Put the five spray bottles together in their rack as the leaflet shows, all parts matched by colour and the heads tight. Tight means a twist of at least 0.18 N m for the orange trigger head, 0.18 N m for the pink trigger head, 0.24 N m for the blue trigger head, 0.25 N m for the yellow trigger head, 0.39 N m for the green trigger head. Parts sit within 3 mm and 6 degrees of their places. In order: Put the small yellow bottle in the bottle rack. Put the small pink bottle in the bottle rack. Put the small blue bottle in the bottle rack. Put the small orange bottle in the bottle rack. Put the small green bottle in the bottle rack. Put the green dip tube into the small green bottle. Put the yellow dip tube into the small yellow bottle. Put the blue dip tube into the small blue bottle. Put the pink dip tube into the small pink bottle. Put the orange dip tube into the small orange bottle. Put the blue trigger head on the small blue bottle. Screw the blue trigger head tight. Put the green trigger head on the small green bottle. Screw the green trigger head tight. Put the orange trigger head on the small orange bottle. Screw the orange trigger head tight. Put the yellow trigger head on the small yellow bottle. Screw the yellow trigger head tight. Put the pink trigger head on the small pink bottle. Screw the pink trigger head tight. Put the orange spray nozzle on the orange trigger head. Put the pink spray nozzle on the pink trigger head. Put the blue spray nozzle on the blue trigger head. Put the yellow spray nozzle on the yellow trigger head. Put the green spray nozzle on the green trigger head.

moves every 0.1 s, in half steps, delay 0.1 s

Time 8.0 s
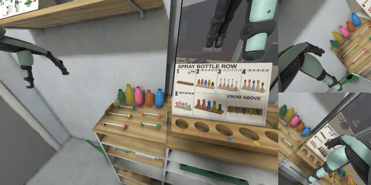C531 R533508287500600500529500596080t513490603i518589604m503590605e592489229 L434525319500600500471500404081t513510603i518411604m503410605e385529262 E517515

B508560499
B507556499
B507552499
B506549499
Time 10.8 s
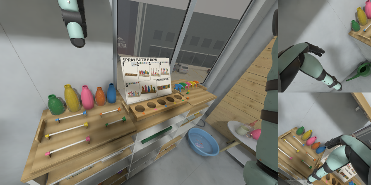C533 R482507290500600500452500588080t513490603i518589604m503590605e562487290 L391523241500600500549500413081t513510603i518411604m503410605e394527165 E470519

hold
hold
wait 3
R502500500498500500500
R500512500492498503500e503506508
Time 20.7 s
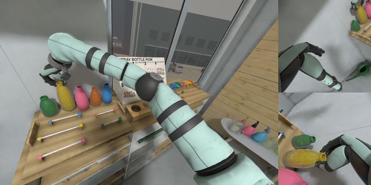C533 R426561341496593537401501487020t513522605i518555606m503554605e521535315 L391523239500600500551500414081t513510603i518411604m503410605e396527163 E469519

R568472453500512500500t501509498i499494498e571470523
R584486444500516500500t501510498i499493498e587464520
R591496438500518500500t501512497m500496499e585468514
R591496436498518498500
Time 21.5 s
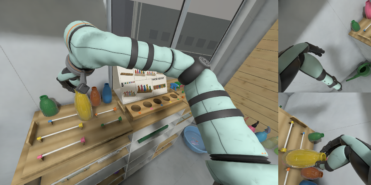C533 R462555323504592538401499512019t513522605i518554606m503553606e557522321 L391523238500600500551500414081t513510603i518411604m503410605e396527163 E469519

R598498546498520498500
R598496554498520498500
R599496554498518498500
R597496554498518498500
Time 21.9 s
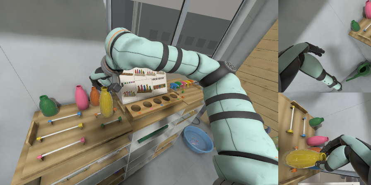C533 R482555334510593537404500526019t513522604i518554606m503553606e576524319 L391522238500600500551500414081t513510603i518411604m503410605e395527162 E469519

R597496554500520498500
R597496554500520498500
R597496554500520500500
R597496554500520500500
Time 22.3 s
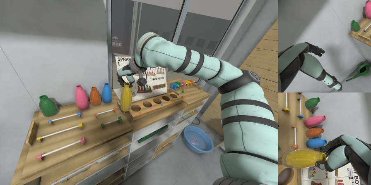C533 R500555345514593535408500538019t513522604i518554606m503553606e588526316 L391522238500600500551500414081t513510603i518411604m503410605e395527163 E469519

R597496554500518498500
R594496552500518498500
R594496552500520498500
R592494552502520500500
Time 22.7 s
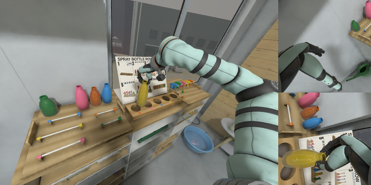C533 R521555359519593532414500551019t513522604i518554606m503553606e601529309 L390522239500600500551500414081t513510603i518411604m503410605e395527163 E469519

R594496552502518500500
R594496552500518498500
R594496552500520498500
R595496554502520500500
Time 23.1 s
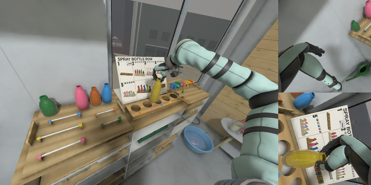C533 R544555374524593528424501565019t513522604i518554606m503553606e609531303 L390522239500600500551500414081t513510603i518411604m503410605e395527163 E469519

R592496552502518500500
R584500546500516498500
R572504541502514498500e498498502
R545508526502510500500
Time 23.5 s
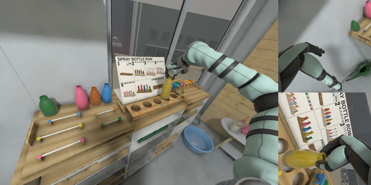C533 R563555386528593524433501574019t513522604i518554606m503553606e610532302 L390522239500600500551500414081t513510603i518411604m503410605e395527162 E469519

R523510511502506500500
R508506502t500509498m501497498
Rt499507498i500494498
hold
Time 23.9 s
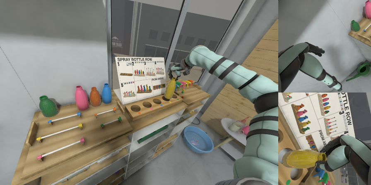C533 R568558389529593524436500577019t513522604i518554606m503553606e611532302 L390523239500600500551500414081t513510603i518411604m503410605e395527163 E469519

R500496498m500498499
Rt501508499
R498500496498500504500
R498506496496500506500
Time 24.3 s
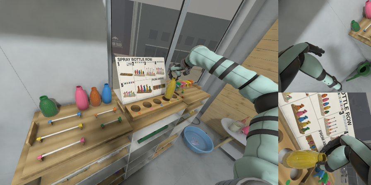C533 R568558389529593524436500577020t511521604i518554605m504553605e611532302 L390523239500600500551500414081t513510603i518411604m503410605e395527163 E469519

R498518496494500508500
R498528496494500508500
R498532496496500506500
R500530496t502509498
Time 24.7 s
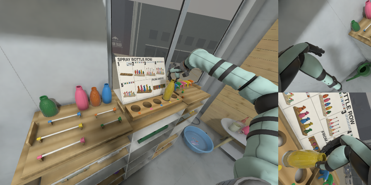C533 R567563389523595520436500577020t511521605i518554605m504553605e611533301 L390523239500600500551500414081t513510603i518411604m503410605e395527163 E469519

R500522496
R500512498
R500504498
hold
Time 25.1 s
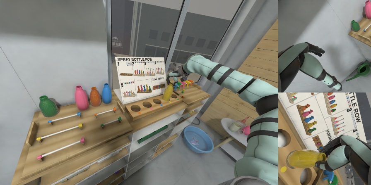C533 R567568388523595520436500577020t512521605i518554605m504553605e612533301 L390523239500600500551500414081t513510603i518411604m503410605e395527163 E469519

hold
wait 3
R498496496
hold
hold
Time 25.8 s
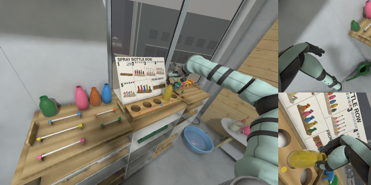C533 R567568388523595520436500577020t512522605i518554605m504553605e612533301 L390523239500600500551500414081t513510603i518411604m503410605e395527163 E469519

hold
Rt501504499i500497499m500499500
Rt499500500i500499500m500499500
Rt500499500i500501500m500501500
Rt500499500i500502500m500502500
Rt500498500i500503500m500503500
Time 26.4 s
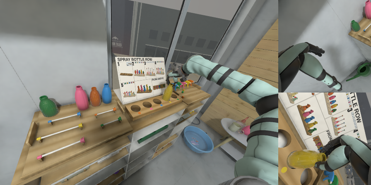C533 R567568388523595520436500577023t512520605i518556605m504555605e612533301 L390523239500600500551500414081t513510603i518411604m503410605e395527163 E469519

Rt500497500i500503500m500503500
Ri500504500m500505500
hold
Rm500503500
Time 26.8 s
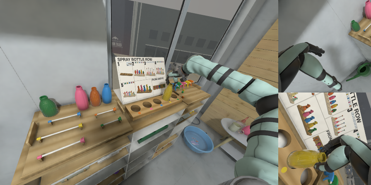C533 R567568388523595520436500577030t512517605i518560605m504559605e612533301 L390523239500600500551500414081t513510603i518411604m503410605e395527163 E469519

Rt501500500
R500490498t501497500i500504500m500505500
R500480498t500496500i499505500m500505500
R490472494500498500500
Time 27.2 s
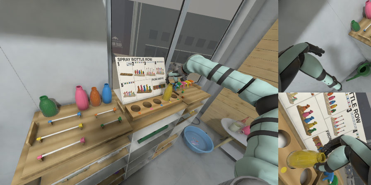C533 R567566388523595520436500577036t513515605i518563605m504564605e612533301 L390523239500600500551500414081t513510603i518411604m503410605e395527163 E469519

R471468489500494500500i500502500
R445474482502486500500
R419486476502480500500
R403492470502478500500
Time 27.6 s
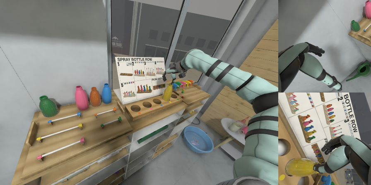C533 R555562384521595523429499570039t512513605i518565605m504565605e609533304 L390523239500600500551500414081t513510603i518411604m503410605e395527163 E469519

R396496469502478498500
R396498469502476500500e465490530
R396498469502476500500e461492532
R396496469502476500500e458500536
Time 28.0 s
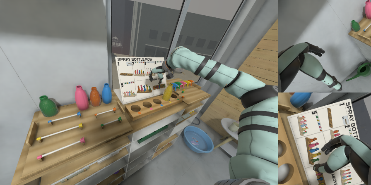C533 R535561378518595527419499558039t512513605i518565605m504565605e604532308 L390523239500600500551500414081t513510603i518411604m503410605e395527163 E469519

R398498469500476500500e452498536
R398498469500476500500
R396496469502476500500
R396496469502476502500
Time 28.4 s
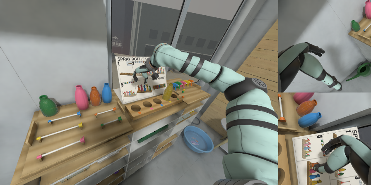C533 R512561370514594531409499542039t512513605i518565605m504565605e594530314 L391522238500600500551500414081t513510603i518411604m503410605e395527162 E469519

R398498469502476502500
R398498469502476500500
R398496469502476500500
R399498471502476500500
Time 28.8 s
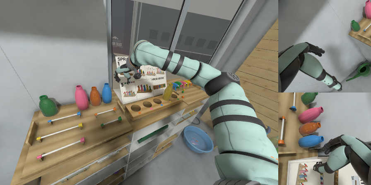C533 R485561361507594534403499522040t512513605i518565605m504566605e575531322 L391522238500600500551500414081t513510603i518411604m503410605e396527162 E469519

R399498471502476500500e419500518
R398498469502476502500e416498512
R398496469502476502500e412504508
R399498471502476500500e406512504
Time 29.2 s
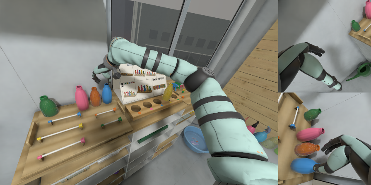C533 R462562354501593536400500504040t512513605i518565605m504566605e556531324 L390523239500600500551500414081t513510603i518411604m503410605e395527163 E469519

R401498470502476500500
R415498476504480502500
R439498481502486502500
R467496487502492502500
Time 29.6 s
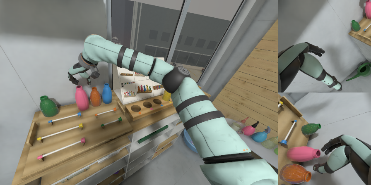C533 R443562347497593536401501489040t512513605i518565605m504566605e539533322 L390523239500600500551500414081t513510603i518411604m503410605e396527163 E469519

R490496496
R502496500
hold
hold
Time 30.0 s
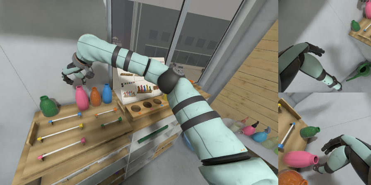C533 R441562347495593537401500488040t512513605i518565605m504566605e537533322 L391523239500600500551500414081t513510603i518411604m503410605e396527163 E469519

hold
hold
R506496500
hold
R504498500
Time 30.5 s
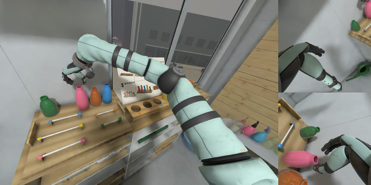C533 R441562347495593537401500488040t512513605i518565605m504566605e537533322 L390523239500600500551500414081t513510603i518411604m503410605e396527163 E469519

hold
hold
R500506502
R498518504t500502500
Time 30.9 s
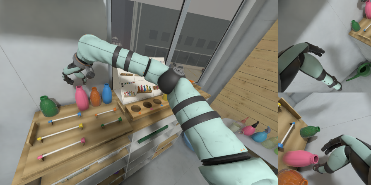C533 R441563348495593537401500488040t512513605i518565605m504566605e537534322 L390523239500600500551500414081t513510603i518411604m503410605e396527163 E469519

R498528508t501506499i500497500m500498500
R497532512t500502500i500498500
R498526510500498500500
R500516504
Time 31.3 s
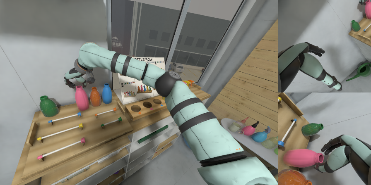C533 R440569350495593537401500487035t513516605i518563605m504564605e536537323 L390523239500600500551500414081t513510603i518411604m503410605e396527163 E469519

R502504500t500499500
hold
R504498500
Rt500503500i500497500m500497500
Rt500506500i500495500m500495500
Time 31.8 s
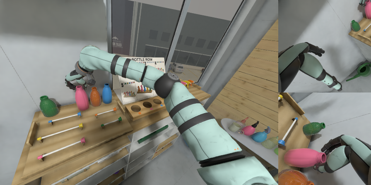C533 R440571350495593537401500487035t513515605i518563605m504563605e536539323 L390523239500600500551500414081t513510603i518411604m503410605e396527163 E469519

Ri500495500m500495500
Rt500505500i500495500m500495500
Rt500505500i500495500m500495500
Rt500505500i500495500m500495500
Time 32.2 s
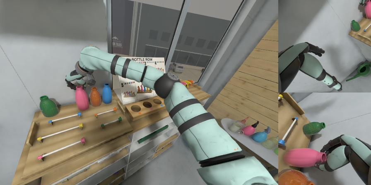C533 R440571350495593537401500487023t513521605i518557605m504557605e536539323 L390523239500600500551500414081t513510603i518411604m503410605e396527163 E469519

Rt500500499i500499500m500495500
Rt500504498i500497499m500499499
Rt501509498i499495499m500499499
Rt501513497i499493498m500498499
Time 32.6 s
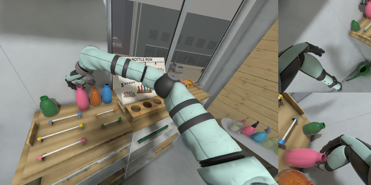C533 R440571350495593537401500487021t513521604i518555605m504555605e536539323 L390523239500600500551500414081t513510603i518411604m503410605e396527163 E469519

R504494498m500497499
R504484496m500496498
R504472496i500493498
R510458492500502500500
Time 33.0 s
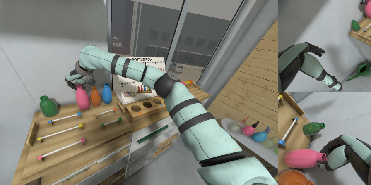C533 R440570350495593537401500487019t513523604i517555605m504555605e536538323 L390523239500600500551500414081t513510603i518411604m503410605e396527163 E469519

R517448483500504500500
R531454469500506500500
R548468454500510500500e550466500
R563482439500516500500e566464499
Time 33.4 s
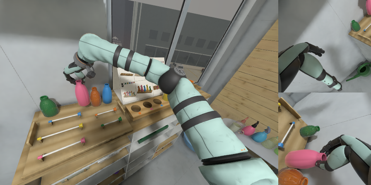C533 R445560345497593538400500491019t513523604i518555605m503555605e543530323 L391523239500600500551500414081t513510603i518411604m503410605e396527163 E469519

R573492431498520500500e570466495
R577496432498520500500
R579496438498520498500
R582498464498520498500
